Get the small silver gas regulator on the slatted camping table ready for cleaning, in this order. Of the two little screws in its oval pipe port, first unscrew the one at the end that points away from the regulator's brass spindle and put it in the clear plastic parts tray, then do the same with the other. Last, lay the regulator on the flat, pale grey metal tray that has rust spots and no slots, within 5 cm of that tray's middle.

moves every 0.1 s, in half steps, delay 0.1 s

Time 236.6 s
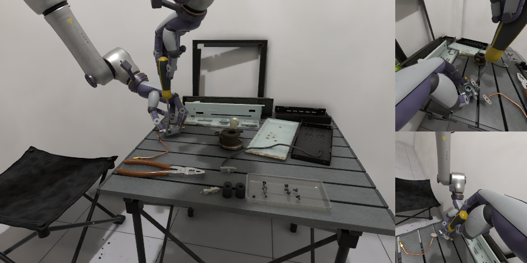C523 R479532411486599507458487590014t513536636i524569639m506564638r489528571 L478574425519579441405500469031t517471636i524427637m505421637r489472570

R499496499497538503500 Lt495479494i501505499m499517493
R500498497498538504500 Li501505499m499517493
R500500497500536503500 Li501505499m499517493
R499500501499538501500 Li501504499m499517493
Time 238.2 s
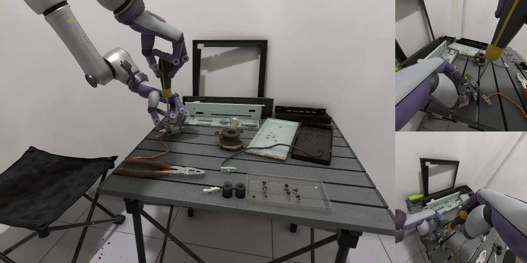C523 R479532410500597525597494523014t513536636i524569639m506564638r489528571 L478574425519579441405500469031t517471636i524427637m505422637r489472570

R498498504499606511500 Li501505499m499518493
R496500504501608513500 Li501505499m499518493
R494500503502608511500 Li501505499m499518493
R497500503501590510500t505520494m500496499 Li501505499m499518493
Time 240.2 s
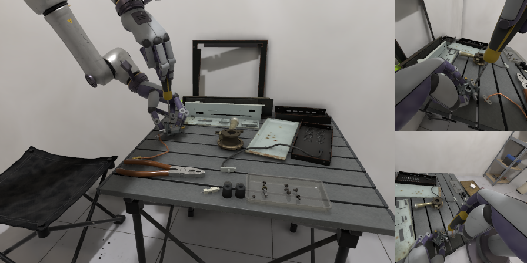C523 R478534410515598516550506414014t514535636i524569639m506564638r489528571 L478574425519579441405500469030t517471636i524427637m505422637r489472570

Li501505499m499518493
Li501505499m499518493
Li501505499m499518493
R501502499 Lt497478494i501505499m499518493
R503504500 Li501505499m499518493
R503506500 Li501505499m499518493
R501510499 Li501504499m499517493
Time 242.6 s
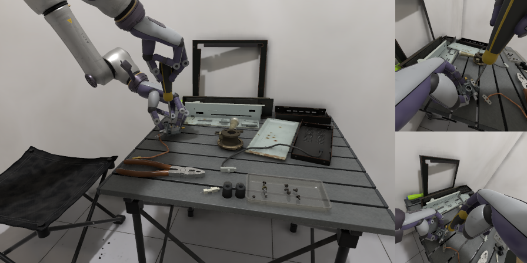C523 R479535411499597525591491539014t514536636i524569638m506563637r489528571 L478574425519579442405500469031t517471636i524427637m506422637r489472570

R503504503498412491500i499480493 Li501505499m499517494
R500506500499416490500 Li501505499m499517494
R497506500499420490500 Li501504499m499517494
R500506500499426493500 Li501505499m499517494
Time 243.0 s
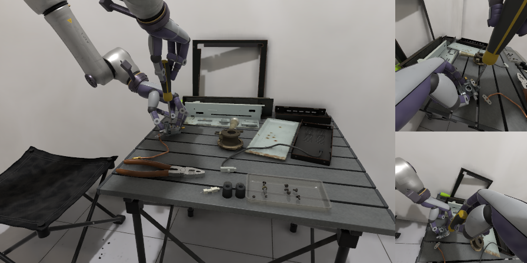C523 R480535411492598519547487587014t514536636i524569638m506563637r489528571 L478574425519579442405500469031t517471636i524427637m505421637r489472570

R503506500500432494500 Lt495480494i501504499m499517494
R503506500499440496500 Li501504499m499517494
R500506500499448496500t502520494i499481493m500498499 Li501504499m499517494
R497506500500454494500 Li501504499m499517494
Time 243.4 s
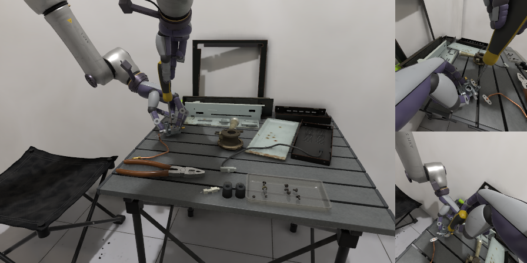C523 R480535411489599512497487599014t514536636i524569639m505563637r489528571 L478574425519579442405500469031t517471636i524427637m506421637r489472570

R499506501500458497500 Li501505499m499517494
R499506501500460497500 Lt495479494i501505499m499517494
R500506500500464497500t502519494 Li501505499m499517494
R500506500500470500500 Li501505499m499517494
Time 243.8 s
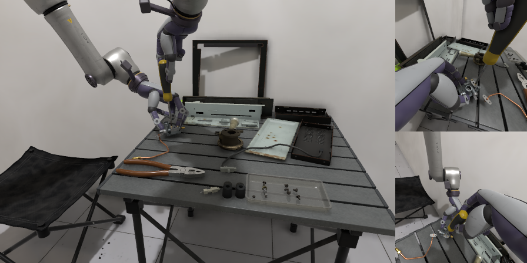C523 R479535412489599508465489593014t514536636i524569639m506563637r489528571 L478574425519579442405500469031t517471636i524427637m505421637r489472570

R500508497500480500500 Li501505499m499517494
Lt495480494i501504499m499517494
Li501504499m499517494
R500506500 Li501504499m499517494
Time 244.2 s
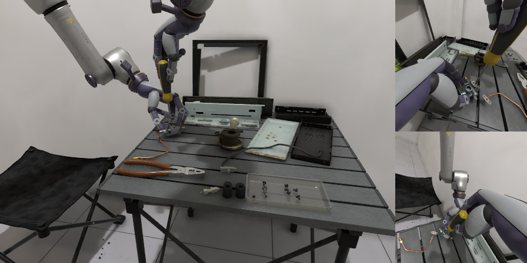C523 R479535411490599506451490587014t514536636i524569639m506563637r489528571 L478574425519579442405500469031t517471636i524427637m506421637r489472570

Li501504499m499517494
R500508500501496501500 Li501504499m499517494
R503510500500488503500 Li501504499m499517494
R501512499499486501500 Li501505499
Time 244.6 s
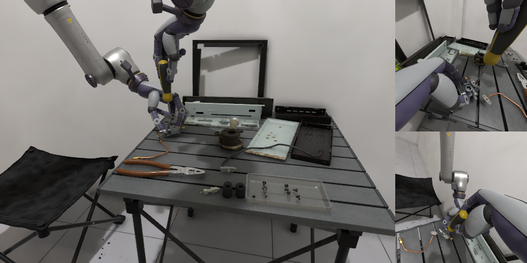C523 R479535411489599506450489586014t514536636i524569639m506563637r489528571 L478574425519579442405500469031t517471636i524427637m506421637r489472570

Lt495479494i501505499m499517493
R496510498500496500500 Li501505499m499517493
Li501505499m499517494
Li501505499m499517494
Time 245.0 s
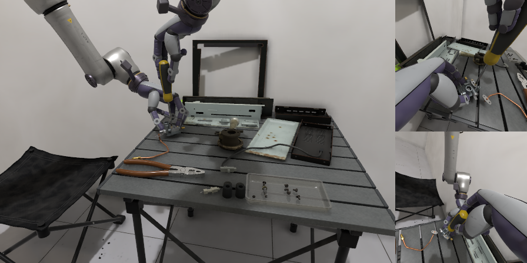C523 R479535411489599505445489583014t514536636i524569638m505563637r489528571 L478574425519579442405500469031t517471636i524427637m505422637r489472570

Li501504499m499517494
Lt495480494i501504499m499517494
R499508499 Li501504499m499517494
R499500499 Li501504499m499517494
R501492501500506503500 Li501504499m499517494
R501488501501520504500 Li501504499m499517494
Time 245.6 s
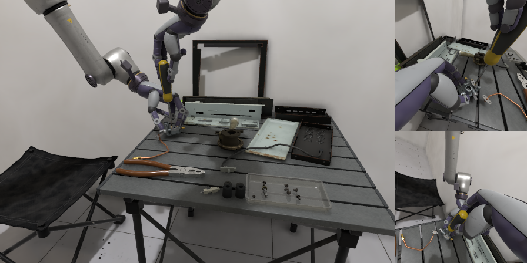C523 R479535411489599505445490583014t514536636i524569638m505563637r489528571 L478574425519579442405500469031t517471636i524427637m505421637r489472570

R500488500501532504500 Li501504499m499517493
R500490497500536503500t502518494i499482493m500498499 Lt495479494i501505499m499517493
R501494499498538504500 Li501505499m499517493
R500498497498538504500 Li501505499m499517493
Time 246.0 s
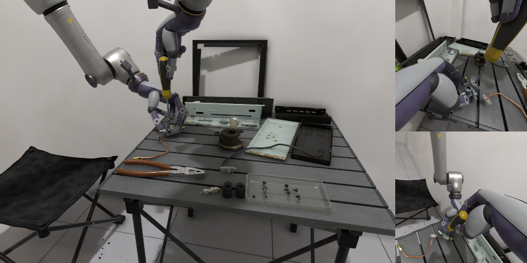C523 R479532411487599509463487592014t513536636i524569638m505564637r489528571 L478574425519579441405500469031t517471636i524427637m505421637r489472570

R500500494500538503500t503519494m500497499 Li501505499m499517493
R502498496500538503500t504520493i499482493m500496499 Lt496479494i501504500m499517494
R497498500499540501500 Li501504500m499517494
R499500501498546504500 Li501504499m499517494
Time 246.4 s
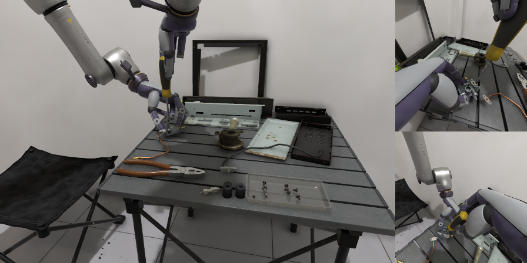C523 R480532411486598513492486599014t512535636i524568638m506564638r489528571 L478574425519579441405500469031t517471636i524427637m506422637r489472570

R499500499500550506500 Lt496481495i501504499m499516494
R500500500498552504500 Lt496482495i501503499m499516494
R497500500498558504500 Li501503499m499515494
R496500498500566506500 Li501503499m499515494
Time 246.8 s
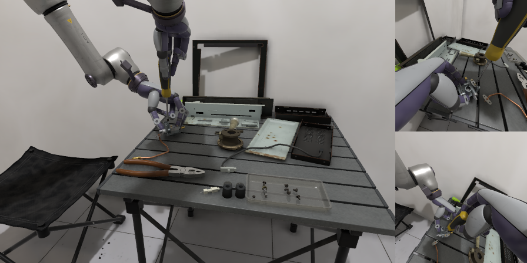C523 R480532411488598518528487595014t512535636i524568638m506563638r489528571 L478574425519579441405500469031t517471636i524427637m506421637r489472570

R496498498500570506500t505521493 Li501503499m499516494
R500498500500576508500 Lt496480494i501504499m499516494
R497500500500582508500 Lt496479494i501504499m499517494
R496500498500586508500 Lt497478494i501505500m499517494
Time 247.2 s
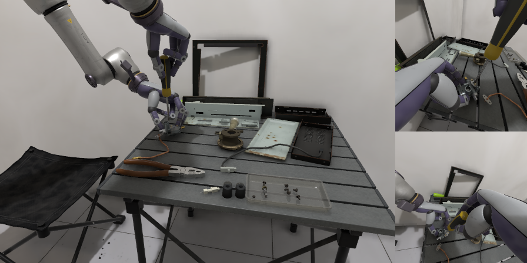C523 R480532410493597523573489567014t513535636i524568638m506563638r489528571 L478574425519579441405500469031t517471636i524427637m506421637r489472570

R496500498500592508500 Li501505499
R497500500499598511500 Li501505499
R496500498501602513500 Lt496480494i501504499m499517494
R497500500501606513500 Lt496481494i501503499m499516494
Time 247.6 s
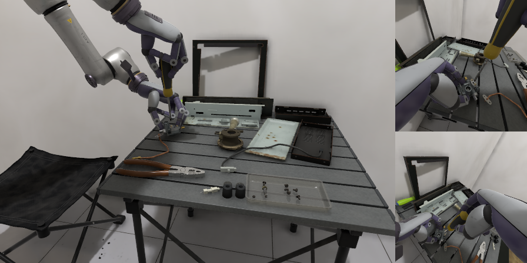C523 R479532410503597525600496505014t513535636i524568638m506563638r489528571 L478574425519579441405500469031t517471636i524427637m505421637r489472570

R494500503501608513500 Lt496482495i501503499m499516494
R494500503501604513500 Li501503499m499515494
R496500501501578510500 Lt496481494i501504499m499516494
R497502503500548506500 Lt497479494i501504499m499517494
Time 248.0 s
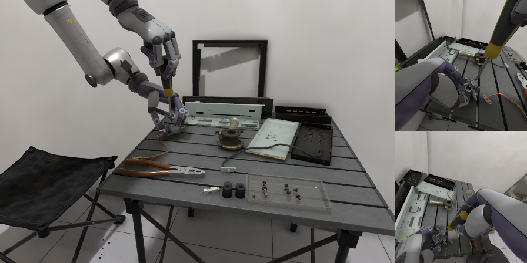C523 R478532410513597520573504432014t513535636i524568638m505563638r489528571 L478574425519579442405500469031t517471636i524427637m506421637r489472570

R501504501500522503500t506521493 Li501505500m499517494
R503508500 Lt497478493i501505499m499518493
R501510501 Li501505499m499518493
R500510503 Lt497479494i501505499m499517494
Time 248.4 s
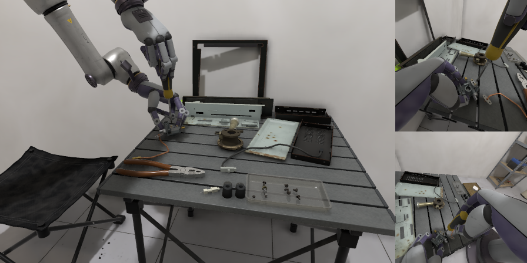C523 R478533410514598517556506417014t514535636i524568638m506563638r489528571 L478574425519579441405500469031t517471636i524427637m506421637r489472570

R501506501 Lt497480494i501504499m499517494
Li501504499m499517494
Lt496481495i501504499m499516494
Li501504499m499516494
R500498500500502500500 Li501504499m499516494
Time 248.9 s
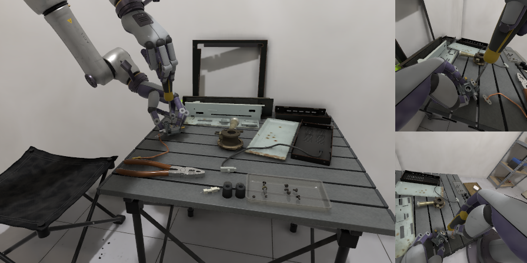C523 R478534410514598517557506418014t514535636i524569638m505563638r489528571 L478574425519579441405500469031t517471636i524427637m505421637r489472570

R499496501500508500500 Li501504499m499516494
R496494501501514499500 Li501504499m499516494
Li501504499m499516494
Lt497480494i501504499m499516494
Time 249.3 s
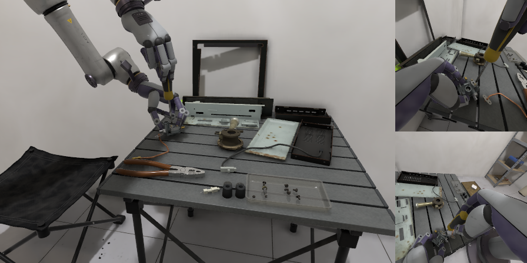C523 R478534410515597516552506415014t514535636i524569638m505563638r489528571 L478574425519579441405500469031t517471636i524427637m506421637r489472570

Li501504499m499516494
Li501504499m499517494
Lt497479494i501504499m499517494
Li501505500m499517494
Li501505500m499517494
R499502501500502500500 Li501505499m499517493
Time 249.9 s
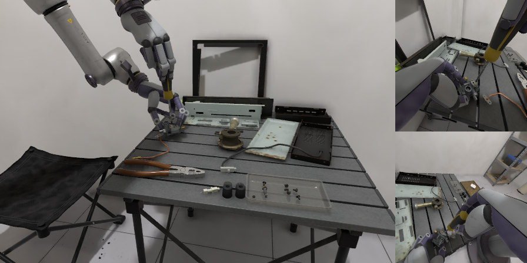C523 R478534410516597516551506414014t514535636i524569638m505563638r489528571 L478574425519579441405500469031t517471636i524427637m505421637r489472570

R496504501 Lt497480495i501504499m499517494
Lt497482495i501503499m499516494
Rt504521493m500498499 Lt496483495i501503499
Li501503499m499515494
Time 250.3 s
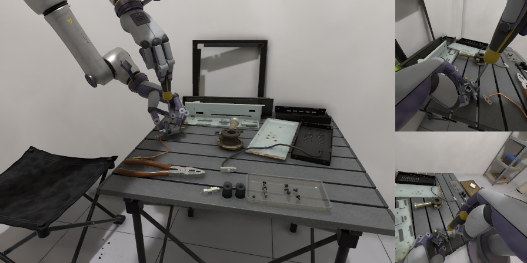C523 R477534410516597516550506414014t514535636i524569638m505563638r489528571 L478574425519579441405500469031t517471636i524427637m505421637r489472570

Lt496484496i501502500m499515495
Lt497482495i501503499m499515494
R500502500 Lt497480494i501504499m499516494
R500504500 Li501504499m499516494
R500508500 Li501504499m499516494
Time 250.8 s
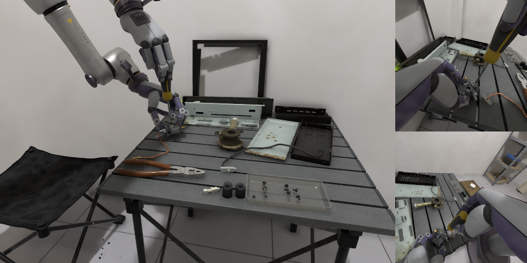C523 R477534410516597516550506414014t514535636i524568638m505563638r489528571 L478574425519579441405500469031t517471636i524427637m506421637r489472570

R500508500 Lt497479494i501505499m499517494
R500506500 Li501505499m499517494
Li501505499m499517494
Li501505499m499517494
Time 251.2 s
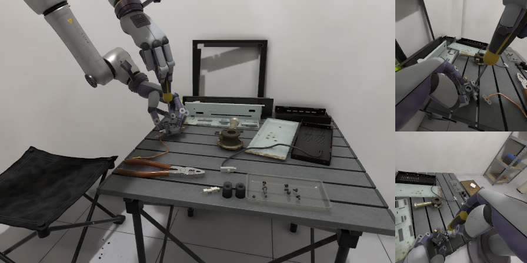C523 R477535410516597516550506414014t514535636i524568638m506563637r489528571 L478574425519579442405500469031t517471636i524427637m506421637r489472570

Li501505499m499517494
R500506500500496500500 Li501505499m499517494
R500506500499480499500 Lt497480494i501505499m499517494
R501504499499458496500t504522493 Li501504499m499517494
R504504496499432493500 Li501504499m499516494
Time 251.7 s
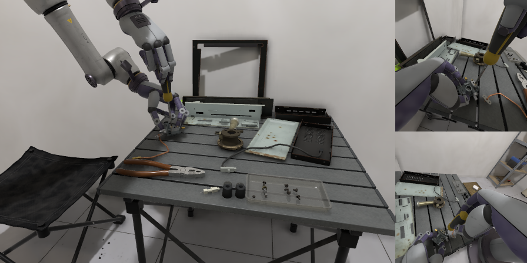C523 R477535410515597518559505419014t514535636i524568638m506563637r489528571 L478574425519579442405500469031t517471636i524427637m506421637r489472570

R507504496498412491500 Li501504499m499516494
R506504495498400489500 Lt496480494i501505499m499516494
R504504499496396487500 Li501505499m499517494
R503504500496396487500 Li501505499m499517494
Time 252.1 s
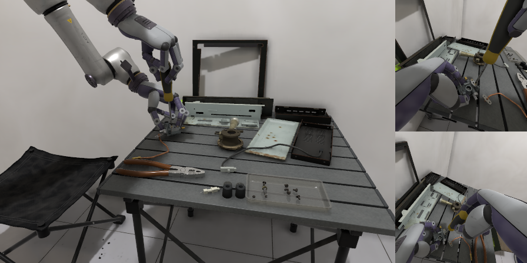C523 R479535410508597525596499474014t514535636i524569638m505563637r489528571 L478574425519579442405500469031t518471636i524426637m506421637r489472570

R503504500496396487500 Li501505499m499517494
R504504499498398489500 Li501505499m499517494
R504504502498400489500 Li501505499m499516494
R503504503498406489500 Li501505499m499516494
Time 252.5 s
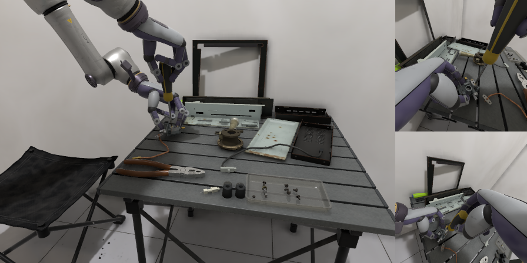C523 R480535410497597525587490549014t514535636i524569638m505563637r489528571 L478574425519579442405500469031t518471636i524427637m505421637r489472570

R506504503498410491500 Li501504499m499516494
R504504504498416491500 Li501504499m499516494
R503506500500424492500 Li501504499m499516494
R503506500502432493500 Lt495481494i501504499m499516494
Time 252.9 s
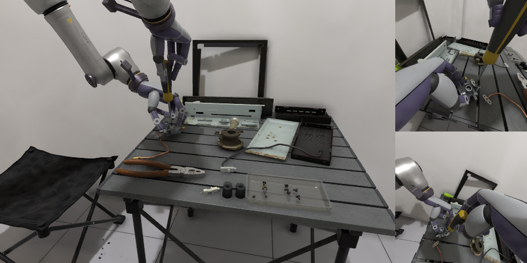C523 R480535411491598518538487592014t515536636i524569638m505563637r489528571 L478574425519579442405500469031t518471636i524426637m506421637r489472570

R503506503500436494500 Lt495480494i501505499m499517494
R500506503500442494500 Li501505499m499517494
R501506504499448496500t502522492i499480493 Li501505499m499517494
R500506503499454496500 Li501505499m499517494
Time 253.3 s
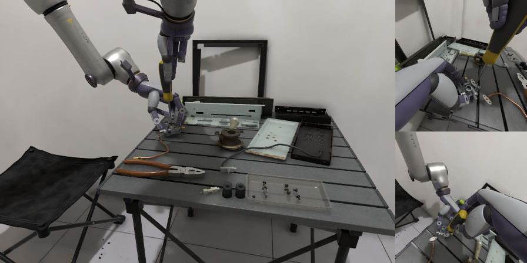C523 R480535411488599512493487599014t515536636i524569638m506563637r489528571 L478574425519579442405500469031t517471636i524427637m505421637r489472570

R499506499502458496500 Li501504499m499517494
R501506501501460499500 Li501504499m499516494
R498506504500462497500 Li501504499m499516494
R499504501500466497500 Li501505499m499517494
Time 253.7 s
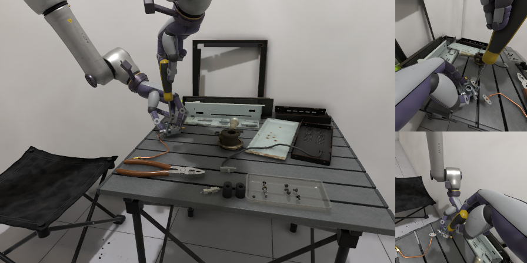C523 R480535412489599508462489592013t514536636i524570638m506563638r489528571 L478574425519579442405500469031t517471636i524427637m506421637r489472570

R499506499501468499500 Li501505499m499517494
R501508499500478500500t502520493 Li501505499m499517494
R501506499 Li501505499m499517494
Li501505499m499517494
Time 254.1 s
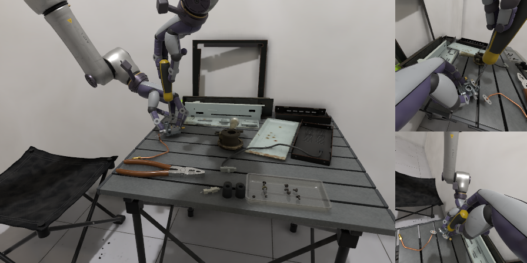C523 R480535412490599505445490583013t514537636i524570638m506563638r489528571 L478574425519579442405500469031t517471636i524427637m505421637r489472570

Li501505499m499517494
Li501504499m499517494
R497500500500498500500 Li501504499m499516494
R497490500 Lt495481495i501504499m499516494
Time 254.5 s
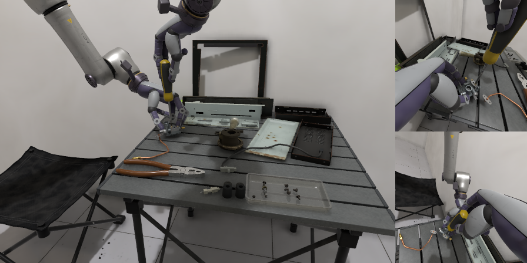C523 R480535412489599506445490583014t514536636i524570638m506563638r489528571 L478574425519579442405500469031t517471636i524427637m505421637r489472570

R500486503500512503500 Li501505499m499517494
R501486501501528504500 Lt495480494i501505499m499517494
R501488499501536504500 Li501504499m499517494
R500492494500538503500 Li501504499m499516494
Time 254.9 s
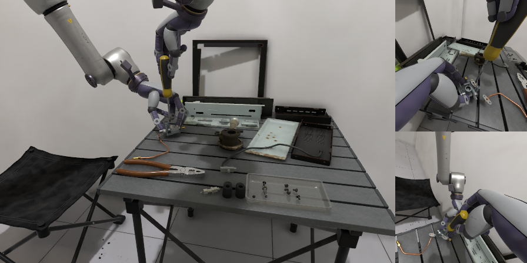C523 R480532412488599508456488589014t513537636i524570638m506564638r489528571 L478574425519579441405500469031t517471636i524427637m506421637r489472570

R500498494500536503500 Lt496480494i501504499m499516494
R500500494500536503500 Li501504499m499516494
R500500500499536501500 Li501504499m499517494
R497500500499534501500t504519494i499481493m500496498 Li501504499m499517494
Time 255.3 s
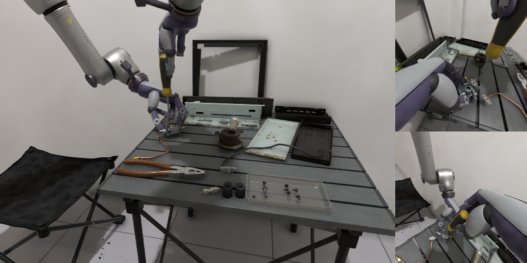C523 R480531411487598512483486598014t513537636i524569638m505564638r489528571 L478574425519579441405500469031t517471636i524427637m505421637r489472570

R499498499500538503500 Li501504499m499517494
R500498497501546504500 Lt496479494i501504499m499517494
R499500501498550504500 Li501504499m499517494
R499500501498554504500 Li501505499m499517494
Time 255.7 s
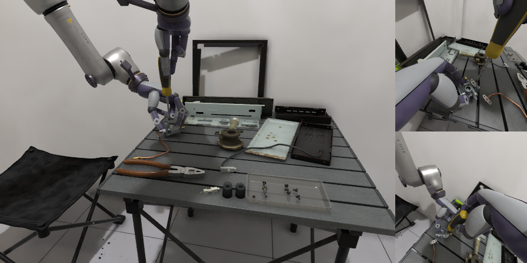C523 R480531411488598516515486598014t514536636i524569638m505564638r489528571 L478574425519579441405500469031t517471636i524427637m505421637r489472570

R497498500500560506500t503521493i499480493 Li501505500m499517494
R497500500500564506500 Li501505499m499517493
R496500501500568506500 Li501504499m499517494
R496500501500576506500 Lt496481495i501504499m499517494
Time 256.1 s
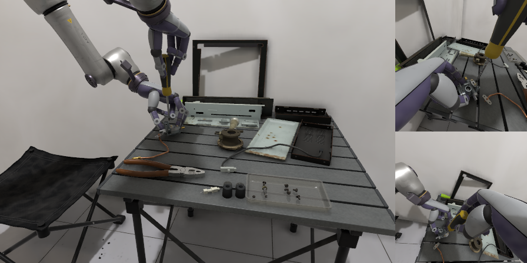C523 R480532411492598521557488581014t513536636i524569638m506564638r489528571 L478574425519579441405500469031t517471636i524427637m506421637r489472570

R500500500500580508500 Li501504499m499516494
R496500501500586508500 Li501504499m499516494
R497498500501592510500t504520494i499481493 Li501504499m499516494
R499500501499596511500 Li501503499m499516494
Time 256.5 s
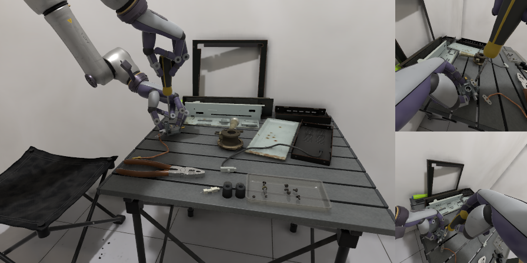C523 R479531411500597524594492532014t513536636i524569638m506564638r489528571 L478574425519579441405500469031t517471636i524427637m505421637r489472570

R503500503499602514500 Li501504499m499516494
R497500503501604513500 Li501504499m499516494
R497500503501606513500t504518494i499482494m500497499 Lt496480494i501504499m499517494
R497500503501600513500 Li501504499m499517494
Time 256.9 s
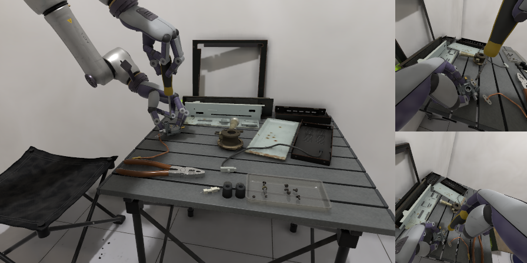C523 R479531411509597521590502456014t513536636i524569638m505564637r489528571 L478574425519579441405500469031t517471636i524427637m506421637r489472570

R501500501501586513500 Li501504499m499517494
R503502500501564510500t503517495i499483494m500498499 Lt497479494i501504500m499517494
R503506500501532504500t503516495 Li501505500m499517494
R501510501500510500500 Li501504500m499517494
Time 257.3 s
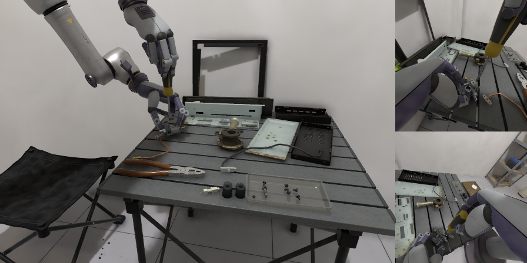C523 R479532411511598516552508415014t514536636i524569639m505564638r489528571 L478574425519579442405500469031t517471636i524427637m506421637r489472570

R503510500500502500500t503515495 Lt496480494i501504499m499517494
R503510500 Lt496482495i501503499m499516494
Lt496483496i501503499m499515495
Rt503518494i499483494m500497499 Lt496484496i501502499m499514495
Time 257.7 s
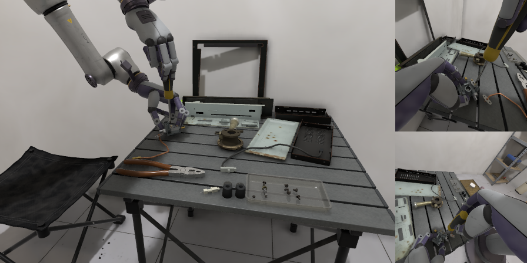C523 R479534411511598515550508414014t514535636i524569638m505564637r489528571 L478574425519579441405500469031t517471636i524427637m505421637r489472570

Rt504520493i499482493m500496498 Li501502500m499514495
Li501502500m499514495
Lt497482495i501503500m499515495
R503504500t504521493i499481493 Li501503499m499515495
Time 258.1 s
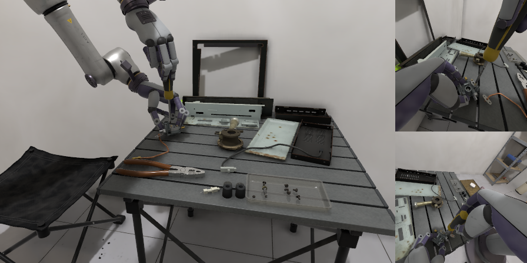C523 R479534411511598515550508414014t513535636i524569638m505563637r489528571 L478574425519579441405500469031t517471636i524427637m506421637r489472570

R503506500t504523492m500495498 Lt497483495i501502499m499515495
R501508499 Lt496484496i501502499m499514495
R500508500 Lt497483496i501503500m499515495
Rm500496498 Lt497481494i501504499m499516494
